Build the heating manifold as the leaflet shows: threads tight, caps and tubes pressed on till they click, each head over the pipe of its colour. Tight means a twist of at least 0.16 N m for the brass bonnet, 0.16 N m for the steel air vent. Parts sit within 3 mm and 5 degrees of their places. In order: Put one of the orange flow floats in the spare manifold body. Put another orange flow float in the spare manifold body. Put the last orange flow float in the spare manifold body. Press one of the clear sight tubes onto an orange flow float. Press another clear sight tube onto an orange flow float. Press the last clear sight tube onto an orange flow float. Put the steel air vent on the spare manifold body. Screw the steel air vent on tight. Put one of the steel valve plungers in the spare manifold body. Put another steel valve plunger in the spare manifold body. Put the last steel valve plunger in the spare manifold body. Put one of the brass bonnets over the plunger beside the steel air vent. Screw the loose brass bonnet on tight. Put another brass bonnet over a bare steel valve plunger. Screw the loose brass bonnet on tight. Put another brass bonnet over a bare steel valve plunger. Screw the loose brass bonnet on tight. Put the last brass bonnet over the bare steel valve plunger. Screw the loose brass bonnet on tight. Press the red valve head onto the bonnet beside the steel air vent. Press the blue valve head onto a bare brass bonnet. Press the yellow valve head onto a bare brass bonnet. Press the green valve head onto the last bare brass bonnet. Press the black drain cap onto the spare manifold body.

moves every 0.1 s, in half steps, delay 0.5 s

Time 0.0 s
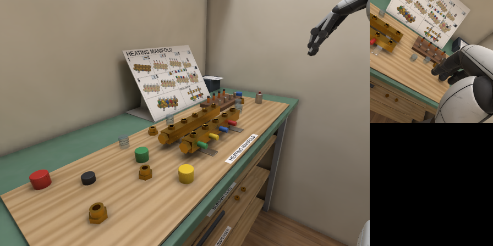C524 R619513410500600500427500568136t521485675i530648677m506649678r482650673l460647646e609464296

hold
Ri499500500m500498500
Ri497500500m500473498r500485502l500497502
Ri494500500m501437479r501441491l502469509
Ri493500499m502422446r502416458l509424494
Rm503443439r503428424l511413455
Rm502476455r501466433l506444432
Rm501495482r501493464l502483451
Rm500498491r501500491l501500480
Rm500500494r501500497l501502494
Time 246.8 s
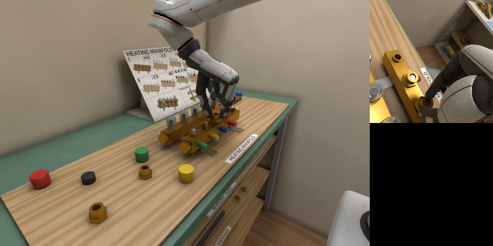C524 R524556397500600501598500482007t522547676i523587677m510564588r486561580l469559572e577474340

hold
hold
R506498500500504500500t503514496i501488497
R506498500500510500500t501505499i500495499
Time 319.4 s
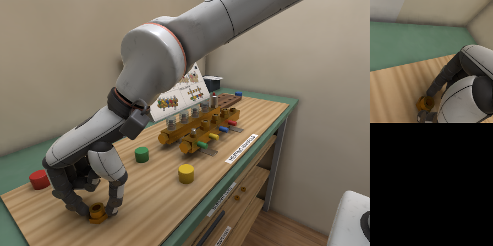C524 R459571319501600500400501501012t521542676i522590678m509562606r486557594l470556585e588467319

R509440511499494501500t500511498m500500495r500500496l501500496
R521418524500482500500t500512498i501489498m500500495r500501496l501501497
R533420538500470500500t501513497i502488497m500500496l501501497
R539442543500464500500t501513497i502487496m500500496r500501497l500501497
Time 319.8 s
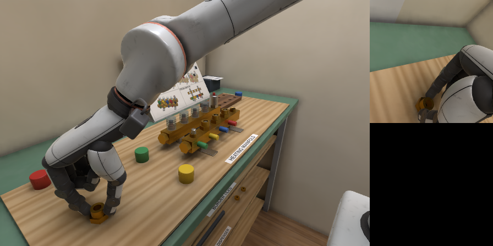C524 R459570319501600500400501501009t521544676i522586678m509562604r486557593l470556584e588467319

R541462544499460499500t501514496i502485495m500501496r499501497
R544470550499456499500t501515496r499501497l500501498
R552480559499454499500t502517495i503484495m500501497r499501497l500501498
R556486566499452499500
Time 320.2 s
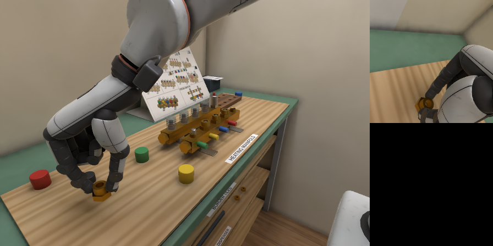C524 R462557323500600500400500492007t521545677i522585678m509562598r486558587l470557579e593466319

R561494573500446497500t502519495i503482494m500500498r500502498l500500498
R563498577498442496500
R564496578498442496500t502520494i502480493m500500498r500502498l500501498
R566496580498442496500
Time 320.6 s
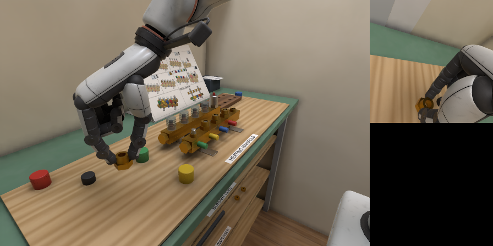C524 R471549333499600501407499462007t521545677i522584678m509563594r486559584l469558576e598465322

R565500577500442494500
R565504574500444494500m500500498r500500498l501500499
R564504573500446494500
R556504566500452494500
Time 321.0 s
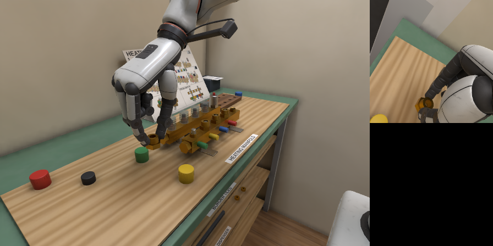C524 R484548348498600500430499428007t521546677i522584678m509563592r486560582l469558574e595466327

R538506545501468493500
R523508526501484493500
R512506511
hold
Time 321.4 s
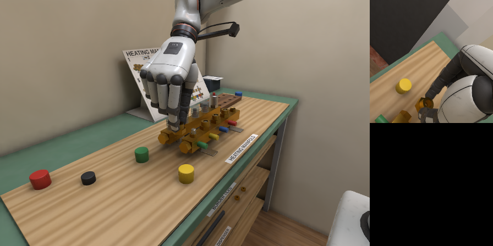C524 R498548365497600500467499406007t521546677i522584678m510564590r486561580l469559573e588469335

hold
hold
hold
hold
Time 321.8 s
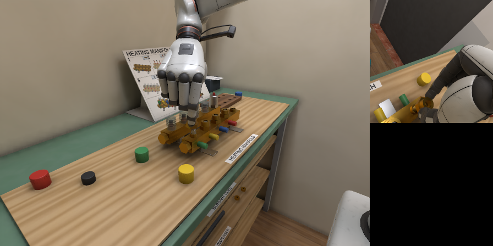C524 R505549373499600500486500401007t521546677i522584678m510564589r486561579l469559572e584472341

R503502497
R504504496
R505506497
R503508500
R500510500
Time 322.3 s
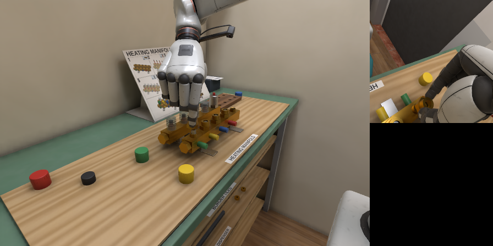C524 R505550373500600500486500401007t521546677i522584678m510564589r486561579l469559572e583472342

R500510500
R503508500
R503506500
R501506499
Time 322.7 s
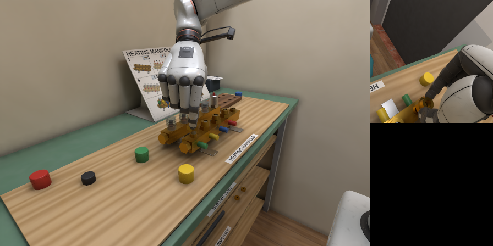C524 R505551373500600500486500401007t521546677i522584678m510564589r486561579l469559572e584472342

R501506499
R503508500
R503508500
R501498499
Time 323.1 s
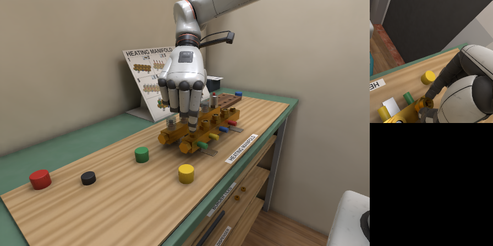C524 R505554373500600500486500401007t521546677i522584678m510564589r486561579l469559572e583473342

hold
hold
hold
hold
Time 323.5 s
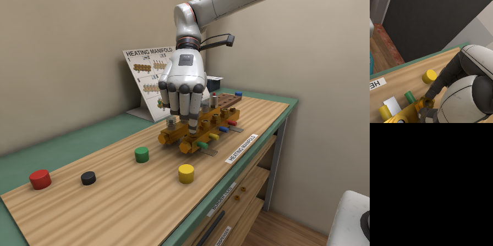C524 R505555373500600500486500401007t522545677i522584678m510564589r486561579l469559572e583473342

hold
R501500501500514500500
R504500504500532500500
R504500504499548501500t502522493
R503500503501560501500
R503500503501574501500
R504500501503588503500
R504500501503592503500
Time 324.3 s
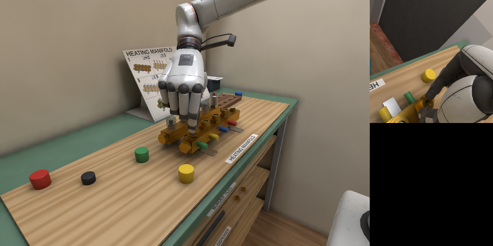C524 R505555373501600500479500402007t522545677i522584678m510564589r486561579l469559572e584472342

R504500501503586503500
R504500501503578503500
R506500500504568504500
R504500498504558504500
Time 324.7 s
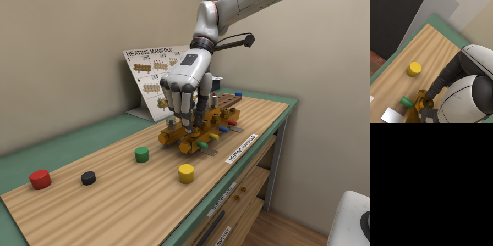C524 R505555373501600499435500424007t521546677i522584678m510564589r486561579l469559572e593468336

R504500498504554501500
R504500498503550500500
R504500498503544500500
R504500498503542500500
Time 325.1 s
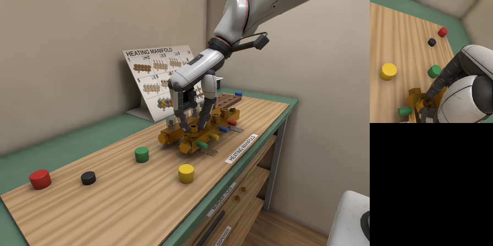C524 R505555374501600498403501477007t521546676i522584678m510564589r486561579l469559572e608464322

R504500498501542499500
R504500498500540500500
R504500498501540499500
R504500498501542499500
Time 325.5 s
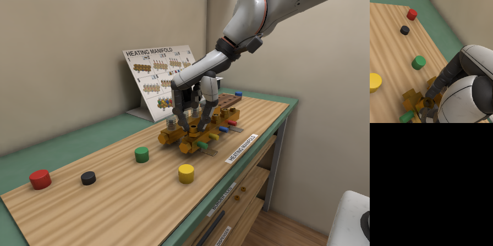C524 R505555374500600499401500516007t520546676i522585678m510564589r486561579l469559572e617464314

R503500497501542499500
R503500497501542499500
R503500497501540499500
R503500497501548499500
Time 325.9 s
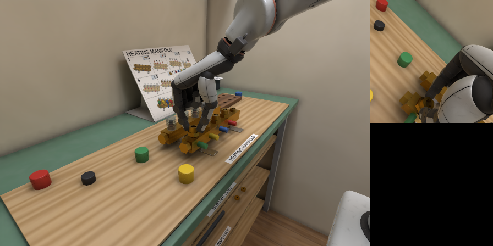C524 R505555374499600499411500546007t520546676i522585679m510564589r486561579l469559572e622464312

R503500500500558497500
R503500500500562497500t505519494
R501500499500572497500
R501500499500588497500
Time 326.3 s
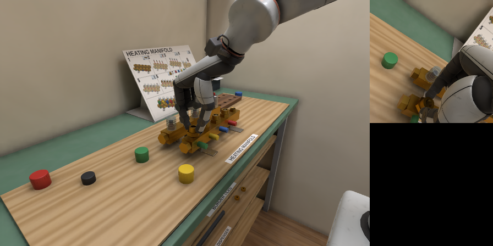C524 R505555374499600500430500571006t520547676i522585679m510564589r486561579l469559572e624464312

R500500497500598497500
R500500497500602497500
R501500499498602496500
R500500500498606496500
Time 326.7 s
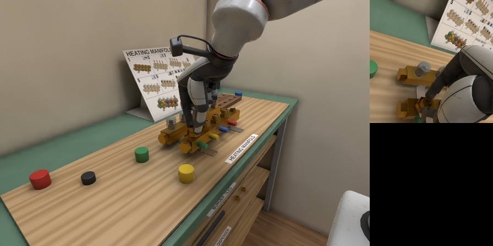C524 R506555374498600500467500594006t521547676i522586679m510564589r486561579l469559572e619464316

R500500500498604496500
R500500500497602497500
R500500500496604499500
R501500501496602499500
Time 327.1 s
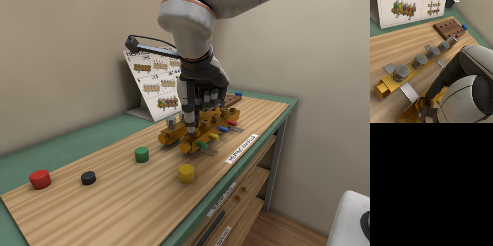C524 R506555374498600501538500592007t522547676i522586679m510564589r486561579l469559572e600465320

R501500501497602500500t501520494
R501500501497602500500
R501500501497590500500
R501498501497572500500
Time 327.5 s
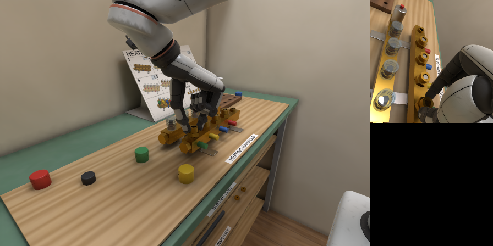C524 R506555373499600501593500538007t522547676i522585679m510564589r486561579l469559572e578472327

R501498501499544501500
R501498501499520501500
hold
hold
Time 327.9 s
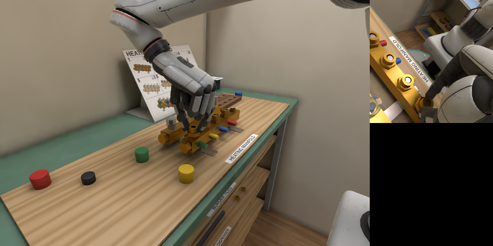C524 R506555373500600501593500463007t521547676i522585679m510564589r486561579l469559572e567479337

R501498499500504503500t502515496i503483495
R501498499500510503500t501505499i501494499
R503498500500504500500t500499500i500501500
R501500501500492500500t500499500
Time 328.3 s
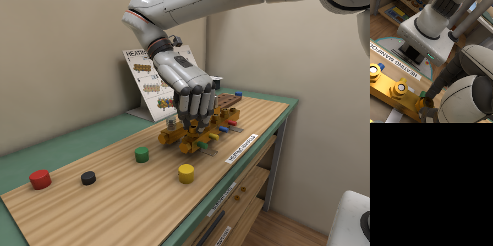C524 R506555373501600500579499439006t521547676i522585679m510564589r486561579l469559572e566481342

R501500501500468500500t500499500i500502500
R503500500500442500500t500498500i500502500
R501498499500418500500t500494499i499506499m500499502r500499502l500499502
R501498499500398500500t500494500i499507499m500500503
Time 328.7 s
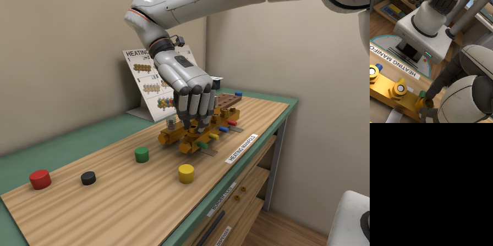C524 R506555373500600500577500436008t521546677i522586679m510564589r486561579l469559572e567480342

R503496500503392500500t500496500i499505499m499498510r500497509l501497507
R503496500503390500500i500501500m499499507r500498506l501498505
R503496500503390500500t500501500m499499510l502497505
R503496500503390500500i500498500m500500507r500500503l501498504
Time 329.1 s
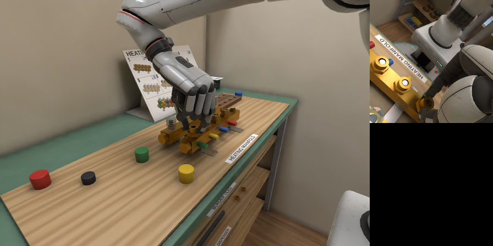C524 R506556374500600499593500463011t521544677i522589679m510564589r486561579l469559572e566480340

R503496497501392501500m500501507
R503496497501394501500m500500503r500500503
R504494498501392501500m500501502r500500503l500500502
R504494498502396504500r500500503
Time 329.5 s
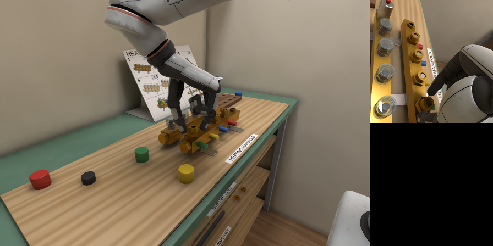C524 R506556374500600499591500542018t521539677i521595678m509561597r486558587l469556578e573474329

R504496498500402506500r500500503l500501502
R504496498499406504500r500499502
R503496500500418503500
R501496501502438504500l501501501
